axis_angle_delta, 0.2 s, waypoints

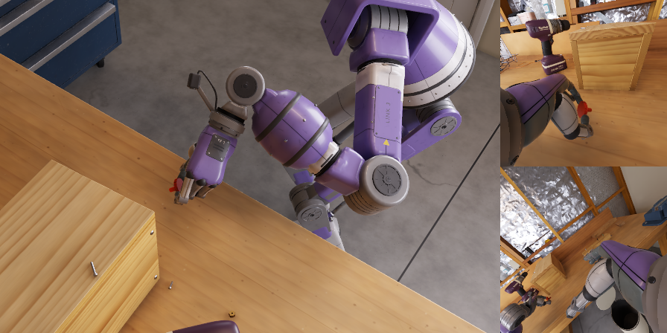R 455 -38 1165, -3 93 -36, 100 4 1, 96, tips 15 -12 123, 21 106 124, 4 106 125, -13 107 122. L 487 413 958, 47 -3 -88, -25 -96 -10, 15, tips 17 -25 107, 17 -67 108, 6 -44 63, -10 -42 56. Camera 565 1221 1988, -16 -63 -76, -98 18 5

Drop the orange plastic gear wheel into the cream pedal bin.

right position: 0.0 0.0 0.0; rotation: -0.12 0.33 -0.94 0.1
left position: 0.7 -0.8 0.5; rotation: 0.33 0.00 -0.94 4.8; gripper: 0.1; thumb: 0.0 -0.5 -0.2; index: 0.1 0.8 -0.3; middle: 0.0 0.0 0.0; ring: 0.0 0.1 0.0
